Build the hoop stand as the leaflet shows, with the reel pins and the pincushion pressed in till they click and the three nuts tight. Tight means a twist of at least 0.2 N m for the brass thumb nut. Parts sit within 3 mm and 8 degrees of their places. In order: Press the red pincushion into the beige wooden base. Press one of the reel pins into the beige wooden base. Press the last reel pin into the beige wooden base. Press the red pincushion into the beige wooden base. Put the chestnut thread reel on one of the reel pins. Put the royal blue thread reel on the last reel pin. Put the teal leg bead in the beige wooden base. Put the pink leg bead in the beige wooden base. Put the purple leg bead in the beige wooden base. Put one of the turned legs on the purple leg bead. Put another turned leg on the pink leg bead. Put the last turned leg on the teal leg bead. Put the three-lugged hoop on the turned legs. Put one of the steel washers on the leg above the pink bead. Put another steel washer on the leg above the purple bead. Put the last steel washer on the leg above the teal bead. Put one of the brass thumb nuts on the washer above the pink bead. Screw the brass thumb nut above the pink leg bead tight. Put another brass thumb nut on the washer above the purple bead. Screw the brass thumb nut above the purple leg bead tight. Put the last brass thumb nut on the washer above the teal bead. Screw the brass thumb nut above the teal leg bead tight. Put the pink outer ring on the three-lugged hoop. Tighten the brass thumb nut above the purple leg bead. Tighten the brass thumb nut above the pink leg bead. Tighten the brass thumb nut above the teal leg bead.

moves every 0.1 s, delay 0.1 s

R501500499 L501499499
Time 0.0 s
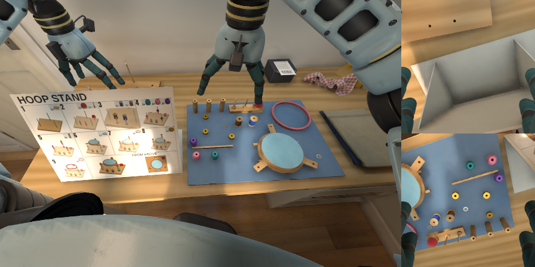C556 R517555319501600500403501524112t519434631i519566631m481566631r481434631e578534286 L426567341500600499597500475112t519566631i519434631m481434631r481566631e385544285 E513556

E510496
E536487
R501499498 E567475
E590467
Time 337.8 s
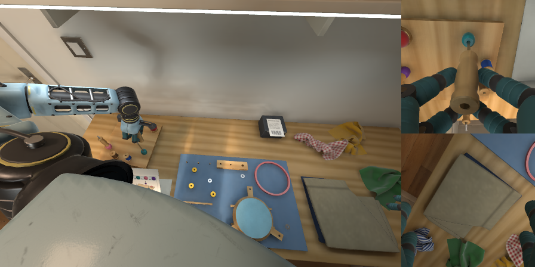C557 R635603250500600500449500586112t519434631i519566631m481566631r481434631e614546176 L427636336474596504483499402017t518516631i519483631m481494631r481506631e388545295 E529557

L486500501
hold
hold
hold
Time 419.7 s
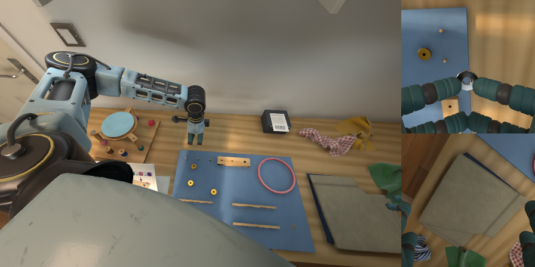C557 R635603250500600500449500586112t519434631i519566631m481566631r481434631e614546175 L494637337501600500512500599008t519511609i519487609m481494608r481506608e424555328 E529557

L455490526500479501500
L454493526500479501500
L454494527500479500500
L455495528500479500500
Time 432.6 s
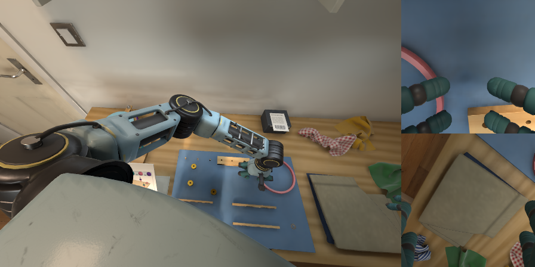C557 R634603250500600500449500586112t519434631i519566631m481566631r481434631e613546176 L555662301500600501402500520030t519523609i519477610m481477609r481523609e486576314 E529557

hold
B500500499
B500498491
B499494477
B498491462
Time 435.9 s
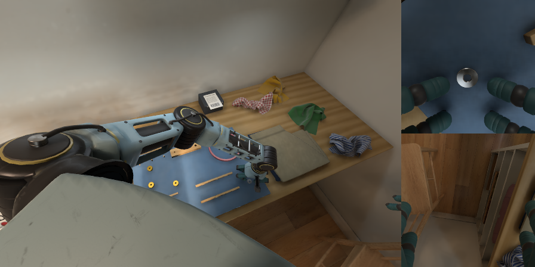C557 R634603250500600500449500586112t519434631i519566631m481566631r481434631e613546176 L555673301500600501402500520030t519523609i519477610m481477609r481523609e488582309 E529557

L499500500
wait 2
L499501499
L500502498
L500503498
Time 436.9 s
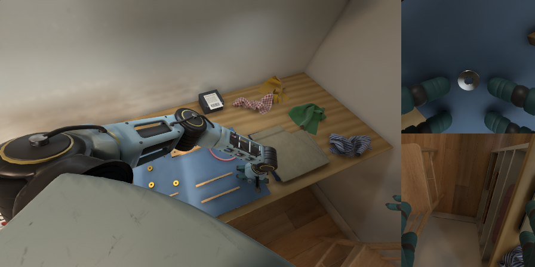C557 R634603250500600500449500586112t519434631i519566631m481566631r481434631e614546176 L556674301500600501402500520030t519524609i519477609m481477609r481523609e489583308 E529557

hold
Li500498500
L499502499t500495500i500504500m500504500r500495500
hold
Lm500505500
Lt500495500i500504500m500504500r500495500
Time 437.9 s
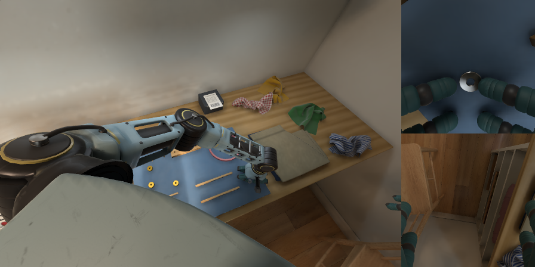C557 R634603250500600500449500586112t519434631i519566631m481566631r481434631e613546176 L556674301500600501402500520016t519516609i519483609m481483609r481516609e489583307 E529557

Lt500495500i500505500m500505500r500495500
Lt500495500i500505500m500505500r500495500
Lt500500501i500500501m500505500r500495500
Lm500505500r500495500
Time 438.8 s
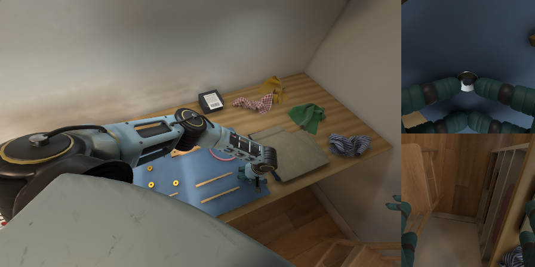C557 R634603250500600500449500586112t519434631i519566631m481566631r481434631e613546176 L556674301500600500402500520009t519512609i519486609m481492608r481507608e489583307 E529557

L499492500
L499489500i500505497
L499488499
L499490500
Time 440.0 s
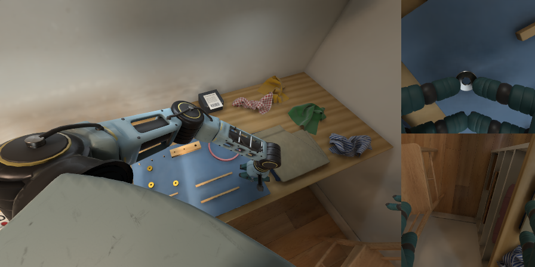C557 R634603250500600500449500586112t519434631i519566631m481566631r481434631e613546176 L556666301500600501402500520009t519511610i519486609m481493608r481506608e487579311 E529557

L497469500
L498470500
L498475500
L499480499
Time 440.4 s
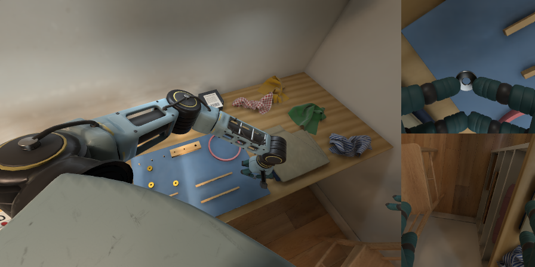C557 R634603250500600500449500586112t519434631i519566631m481566631r481434631e613546176 L555656301500600501402500519009t519511610i519486609m481493608r481506608e485574316 E529557

hold
L499495500
hold
hold
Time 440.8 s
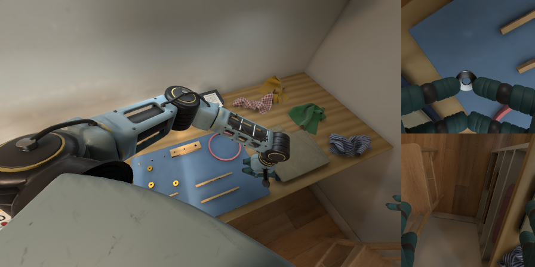C557 R634603250500600500449500586112t519434631i519566631m481566631r481434631e613546176 L555652301500600501402500520009t519511609i519486609m481493608r481506608e485572317 E529557

hold
B500501504
B501504515
B501508531
B501512546
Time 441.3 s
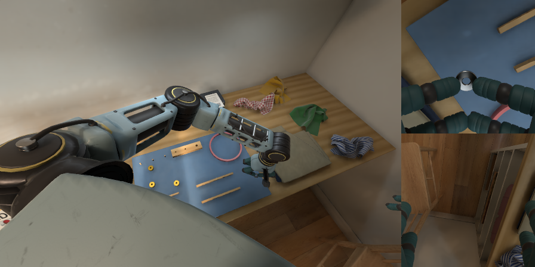C557 R634603250500600501449500586112t519434631i519566631m481566631r481434631e613546176 L555652302500600501402500520009t519511609i519486609m481493608r481506608e484572318 E529557

B502516557
B502518564
B502519568
B502518568
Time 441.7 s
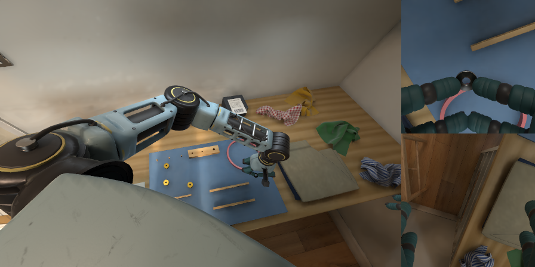C557 R634603250500600500449500586112t519434631i519566631m481566631r481434631e613546176 L555652301500600501402500519009t519511609i519486609m481493608r481506608e484572317 E529557

B502517563
B501514553
B501511540
B501507526
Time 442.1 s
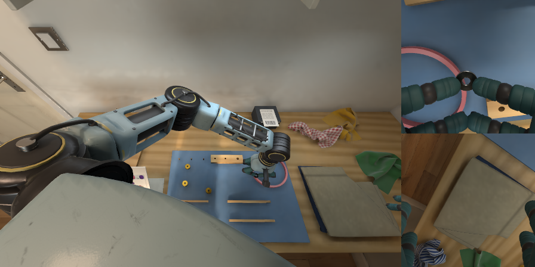C557 R634603249500600500449500586112t519434631i519566631m481566631r481434631e614546175 L556652301500600501402500520009t519511609i519486609m481493608r481506608e485572316 E529557

hold
hold
B500500500
L495498501
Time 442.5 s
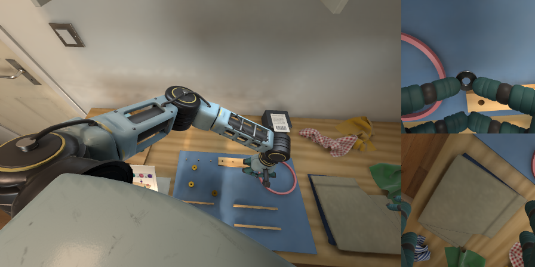C557 R634603250500600500449500586112t519434631i519566631m481566631r481434631e614546175 L556652301500600501402500520009t519511609i519486609m481493608r481506608e485572317 E529557

L489497504
L480495508
L474492509
L466488513
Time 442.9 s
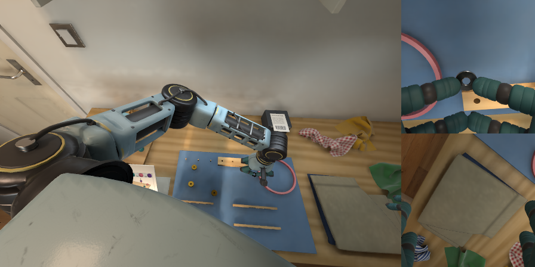C557 R634603250500600500449500586112t519434631i519566631m481566631r481434631e613546175 L552651302500600501402500519009t519511609i519486609m481493608r481506608e482572319 E529557

L459484516
L453483518
L449483519e453484518
L449483518e453483515
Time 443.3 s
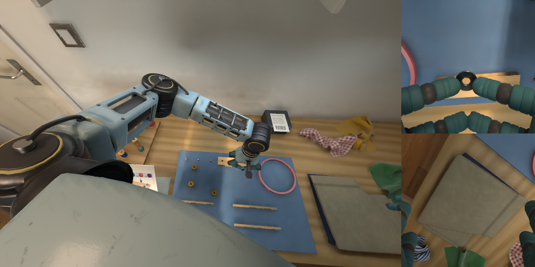C557 R634603250500600500449500586112t519434631i519566631m481566631r481434631e613546176 L539646308501600501402500520009t519511609i519486609m481493608r481506608e468568327 E529557

L450484517e453484511
L451484516e452486507
L451484516e451485503
L450486516
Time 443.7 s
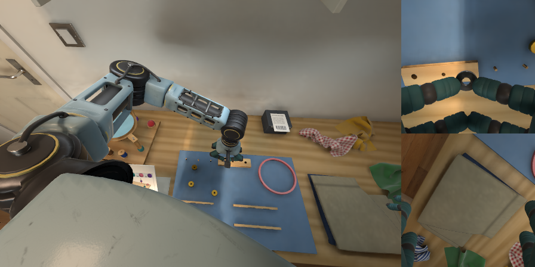C557 R634602250500600500449500586112t519434631i519566631m481566631r481434631e614546175 L522640314501600501402501519009t519511609i519486609m481493608r481506608e450562331 E529557

L449488517
L448490518
L448491519500501501500
L447491518500503501500
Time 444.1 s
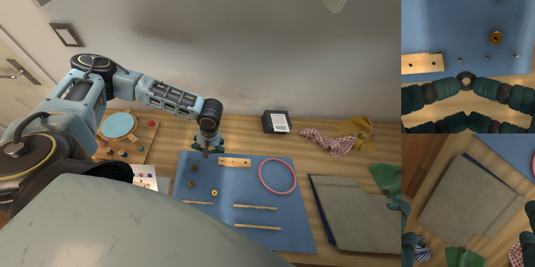C557 R635603250500600500449500586112t519434631i519566631m481566631r481434631e614546175 L504635321501600501402501520009t519511609i519486609m481493608r481506608e432558330 E529557

L447492516500504501500
L445494515500505501500
L444496514500506501500
L444497513500507501500
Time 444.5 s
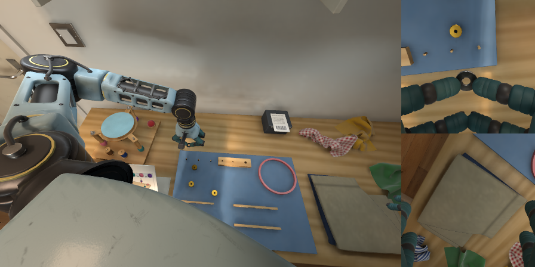C557 R635603250500600500449500586112t519434631i519566631m481566631r481434631e614546175 L486632327501600501403500524009t519511609i519486609m481493608r481506608e413554322 E529557

L446498512500507501500
L447499511500507501500
L447499511500506501500
L447498512500506501500
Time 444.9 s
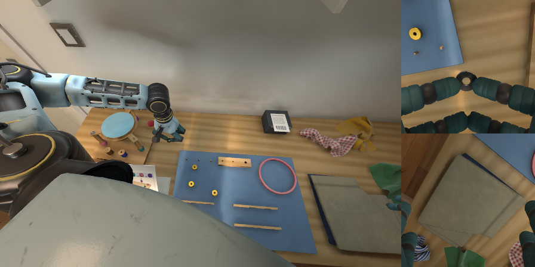C557 R635603250500600500449500586112t519434631i519566631m481566631r481434631e614546176 L466632332501600501405500532009t519511609i519486609m481493608r481506608e398550309 E529557

L447497513500506501500
L448498511501506501500
Re500499501 L450500509501505501500e484496468
L452503507
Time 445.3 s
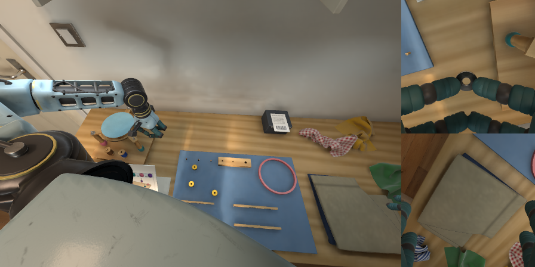C557 R635603250500600500449500586112t519434631i519566631m481566631r481434631e614546176 L448631337501600501408500540009t519511609i519486609m481493608r481506608e389547296 E529557

L456506506500502500500
L463508505
L471509504
L483507502
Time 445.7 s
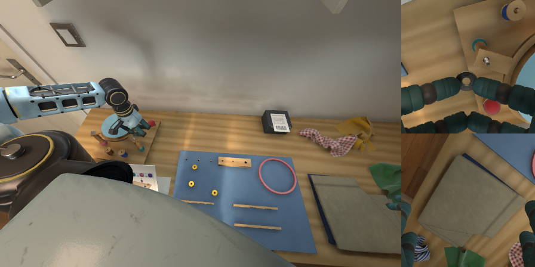C557 R635603250500600500449500586112t519434631i519566631m481566631r481434631e614546176 L432633340501600501410500543009t519511609i519486609m481493608r481506608e385546287 E529557

L491505500
hold
L498501499
hold
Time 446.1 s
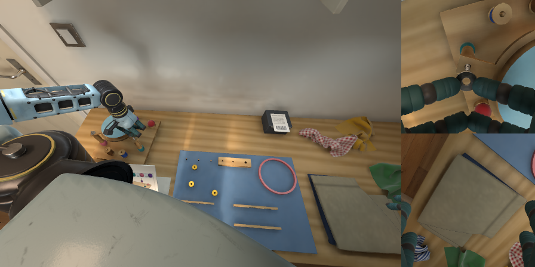C557 R635603250500600500449500586112t519434631i519566631m481566631r481434631e614546176 L427635340500600501410500543009t519511609i519486609m481493608r481506608e385546286 E529557

hold
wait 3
L501499499
hold
hold
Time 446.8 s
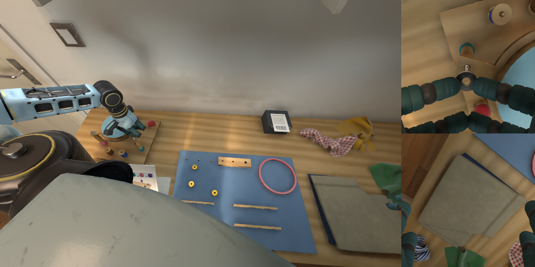C557 R635603250500600500449500586112t519434631i519566631m481566631r481434631e614546176 L427635340500600501410500543009t519511609i519486609m481493608r481506608e385546286 E529557

L500500499
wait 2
L500503499500507500500
L501506499500514500500
L502509500500519500500
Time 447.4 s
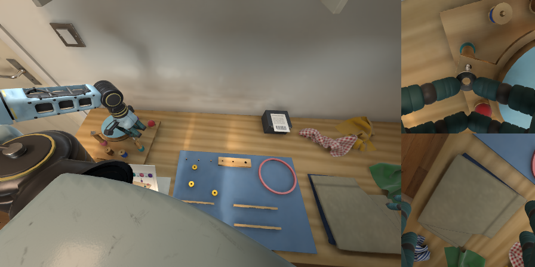C557 R635603250500600500449500586112t519434631i519566631m481566631r481434631e614546176 L427636340500600501410500544009t519511609i519486609m481493608r481506608e385546286 E529557

L502509500500519500500
L501509499500514500500
L500508498
hold
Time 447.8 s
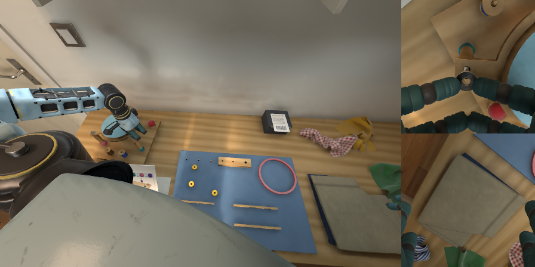C557 R635603250500600500449500586112t519434631i519566631m481566631r481434631e614546176 L428639341500600501422500563009t519511609i519486609m481493608r481506608e386546289 E529557

L500502499
hold
hold
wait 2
L499501499
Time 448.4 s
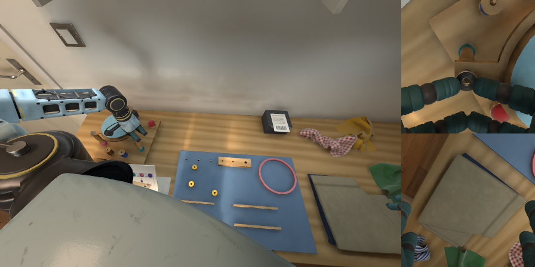C557 R635603250500600500449500586112t519434631i519566631m481566631r481434631e614546176 L428641340500600501423500564009t519511609i519486609m481493608r481506608e386546290 E529557

L499503499
L499504499
L499505499
L500506499
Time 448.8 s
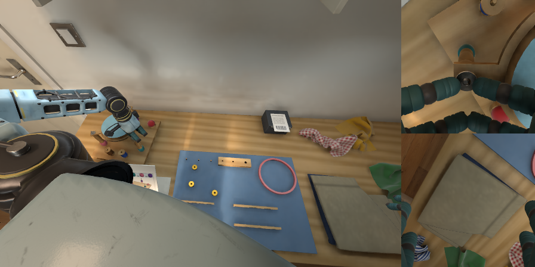C557 R635603250500600500449500586112t519434631i519566631m481566631r481434631e614546176 L428642340500600501423500564009t519511609i519486609m481493608r481506608e386546290 E529557

L500506500
L500506500
hold
L500502500
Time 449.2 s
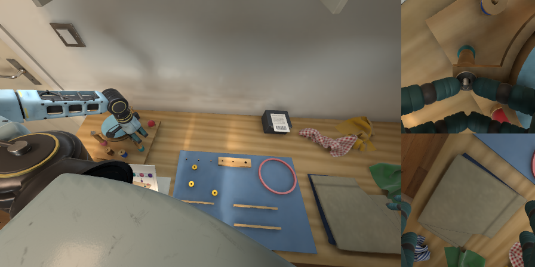C557 R635603250500600500449500586112t519434631i519566631m481566631r481434631e614546176 L428644341500600501423500564009t519511609i519486609m481493608r481506608e387547291 E529557

hold
hold
Lt500499499i500503499m500501499r500499499
Lt500501500i500499500m500499500r500499500
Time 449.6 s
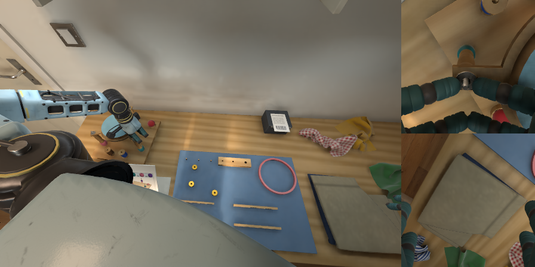C557 R635603250500600500449500586112t519434631i519566631m481566631r481434631e614546176 L428644341500600501423500564009t519511609i519486609m481493608r481506608e387547292 E529557

Lt500503500i500498500m500498500r500502500
Lt500505500i500495500m500496500r500505500
Lt500506500i500494500m500491500r500510500
Lt500504500i500498500m500492501r500509501
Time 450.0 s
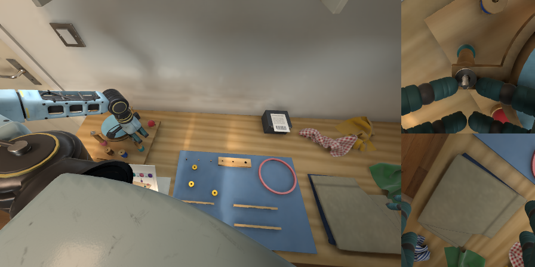C557 R635603250500600500449500586112t519434631i519566631m481566631r481434631e614546176 L428644341500600501423500564016t519515609i519483609m481490608r481509608e387547292 E529557

Lm500494501
hold
hold
Li500501500r500501500
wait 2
L500497499
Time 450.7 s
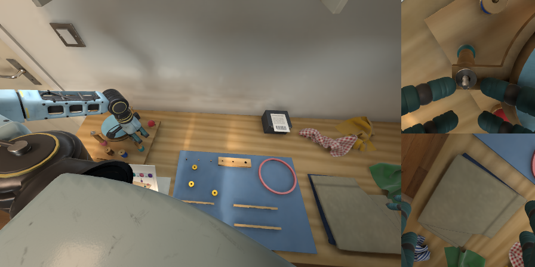C557 R635603250500600500449500586112t519434631i519566631m481566631r481434631e614546176 L428644341500600501423500564019t519518609i519482609m481483609r481517609e387547292 E529557

L500494499
L500490499
L500487499m500499500r500501500
L500483499500499500500
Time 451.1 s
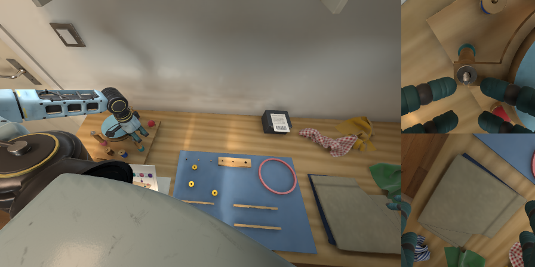C557 R635603250500600500449500586112t519434631i519566631m481566631r481434631e614546176 L429642341500600501423500564019t519518609i519482609m481483609r481517609e386546291 E529557

L502481499500497500500t500502500i500498500m500497500r500502500
L505482499500494500500m500498500e498502494
L511485498501491500500t500504500i500495500m500496500r500504500
L516490497501487500500
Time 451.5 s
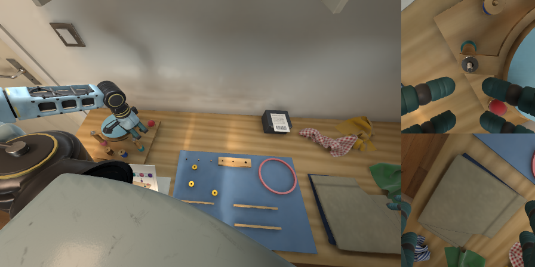C557 R635602250500600500449500586112t519434631i519566631m481566631r481434631e614546176 L430635341500600501420500561022t519520609i519481609m481481609r481519609e385545288 E529557

L520493496501484500500t500505500i500495500m500495500r500505500
L522497495500481499500
L524499495500479499500t500504501i500496501m500496501r500504501
L525500495501478499500t500503502i500497502m500497502r500503502
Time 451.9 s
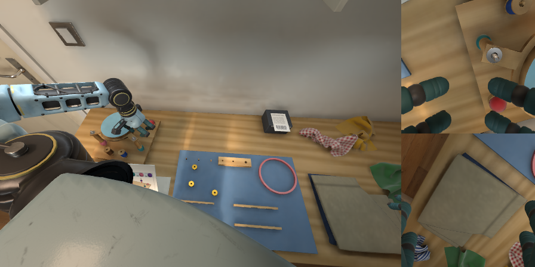C557 R635602250500600500449500586112t519434631i519566631m481566631r481434631e614546176 L437632339500600502410499543033t519525610i519476610m481476609r481524609e386546290 E529557

L526499496501479500500t500503503i500497503m500497503r500503503
L526498495501479500500t500503503i500497503m500497503r500503503
L526498494501479499500t500505504i500494505m500494505r500506505
L526499493501478499500t500506504i500493505m500493505r500507505
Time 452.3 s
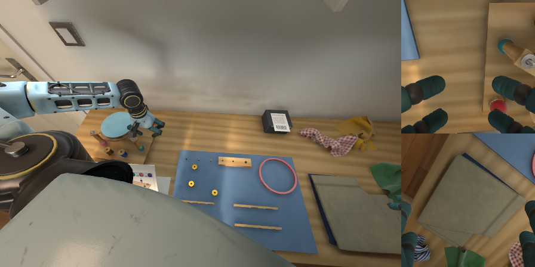C557 R635602250500600500449500586112t519434631i519566631m481566631r481434631e614546176 L446632338499600503401499517041t519529613i519472613m481472612r481528612e389547296 E529557

L526500494501478499500t500507506i500491507m500491507r500509507
L525501493501478499500t500507506i500493506m500493506r500507506
L524502492501479500500t500505505i500494506m500494507r500506507e513502520
L524504490501479500500t500505508i500495508m500495508r500505508e514501520
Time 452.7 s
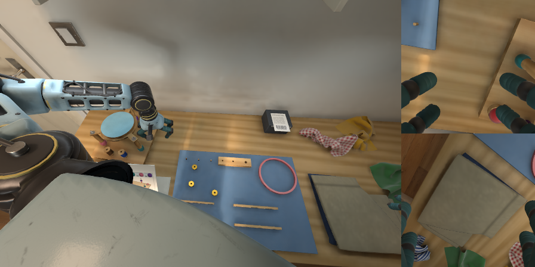C557 R635602250500600500449500586112t519434631i519566631m481566631r481434631e614546176 L456633335499600504401499489059t519538620i519462620m481463620r481537620e392549302 E529557

L524505489501479500500t500504507i500495508m500495508r500505508e516502521
L523507488501478500500t500504508i500495508m500495508r500505508
L522507488501478500500t500505505i500495505m500495505r500505505
L522508488501478500500t500505503i500495503m500495503r500505503
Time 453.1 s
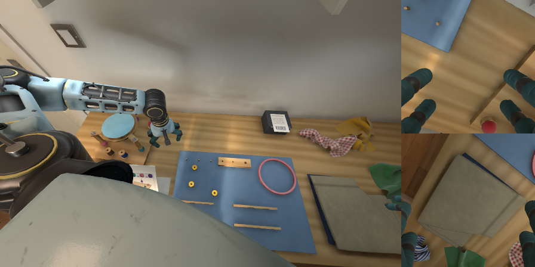C557 R635603250500600500449500586112t519434631i519566631m481566631r481434631e614546176 L464636331496600505407499463072t518544630i519456630m481456630r481544629e398551309 E529557

L522509489501479500500t500505501i500496501m500496501r500504501
L523510489500479500500t500505500i500496500m500495500r500505500e522506520
L524510488500479500500t500506500i500494500m500494500r500506500
L524509488501478500500
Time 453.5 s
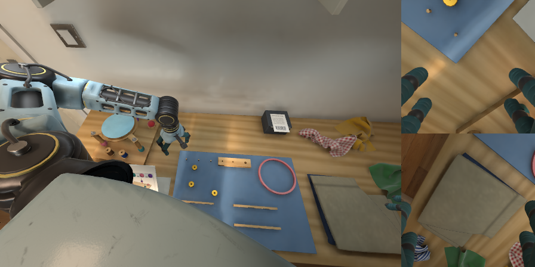C557 R635603250500600500449500586112t519434631i519566631m481566631r481434631e614546176 L473640327495600504420498440083t518550631i519451631m481451631r481550631e405554316 E529557

L522509487501478500500t500505500i500494500m500494500r500506500
L520509487501479500500t500504500i500495500m500495500r500505500
L517509487501479500500t500505500i500494500m500494500r500506500
L515510487501479500500
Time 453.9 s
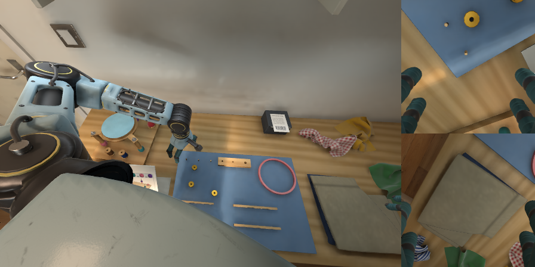C557 R635603250500600500449500586112t519434631i519566631m481566631r481434631e614546176 L481643323493600504440499420096t518556631i519444631m481444631r481556631e414557322 E529557

L513511487501478499500t500504500i500496500m500496500r500504500e517509508
L510512486500478500500
L507513486500479500500t500503500i500497500m500497500r500503500
L504513487500479500500t500502500
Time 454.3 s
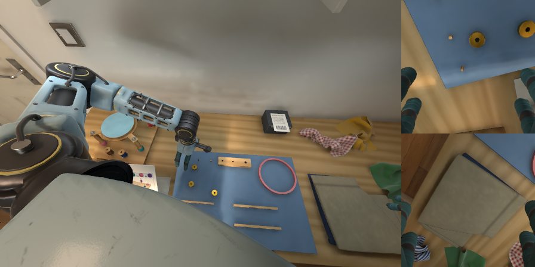C557 R635602250500600500449500586112t519434631i519566631m481566631r481434631e614546175 L486646318491600503464499407106t518561631i519439631m481439631r481561631e420560325 E529557

L503514488500479500500t500503500i500497500m500497500r500503500
L502514489500479500500
L501514489500480500500t500503500i500497500m500497500r500503500
L501512490500483500500
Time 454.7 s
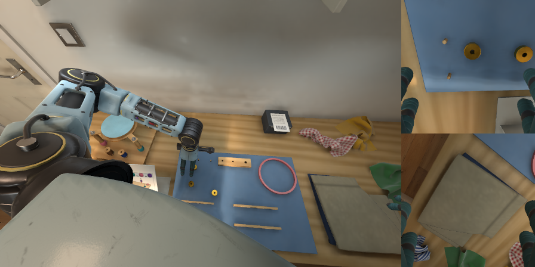C557 R635602250500600500449500586112t519434631i519566631m481566631r481434631e614546175 L487652313491600500489499401112t518564631i519436631m481436631r481564631e423564325 E529557

L501510493500486500500
L501507495500490500500
L500504496500493500500
L500502498
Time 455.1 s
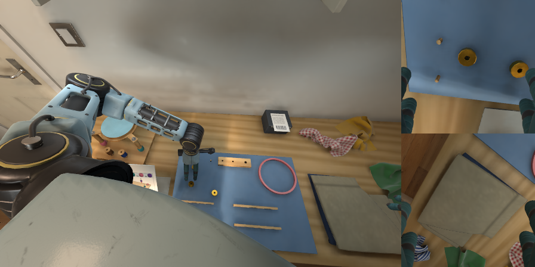C557 R635602250500600500449500586112t519434631i519566631m481566631r481434631e614546175 L488655311490600498506499400112t518566631i519434631m481434631r481566631e425568325 E529557

hold
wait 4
L498500500
hold
hold
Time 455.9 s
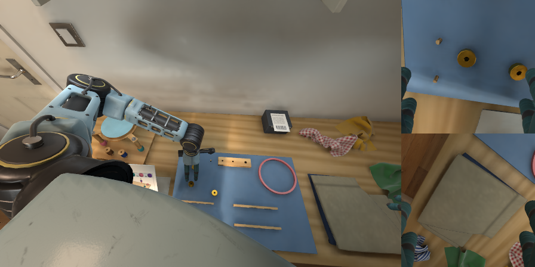C557 R635602250500600500449500586112t519434631i519566631m481566631r481434631e614546175 L488655311490600498508499400112t518566631i519434631m481434631r481566631e425568325 E529557

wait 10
L499500499500498500500t500497500i500502500m500502500r500498500
L499501499500496500500t500496501i500506502m500506502r500493502
L499504499500493500500t500496500i500504500m500505500r500495500
L499506499501490500500t500489500i500511500m500511500r500489500
